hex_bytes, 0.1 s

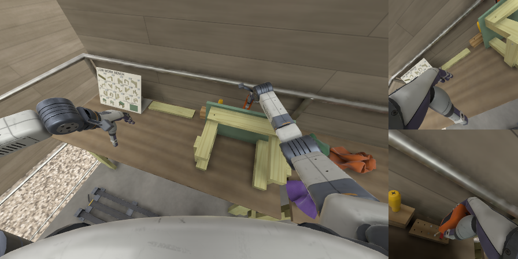R 343 562 642, -7 99 9, 44 -5 89, 37, tips 15 19 128, 21 72 128, 2 71 130, -10 43 56, -22 42 51. L -292 432 324, 0 100 0, -25 0 -97, 96, tips 15 12 123, 21 -106 124, 4 -107 125, -13 -107 121, -28 -104 102. Base. Head 0 52. Camera 786, 0 79 62, 100 0 0

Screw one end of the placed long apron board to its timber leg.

7E67F582B800800800C53800800800800800800800800800800800800800800800800800800800800800018800800800800800800800800800800800800800800800800800800800800
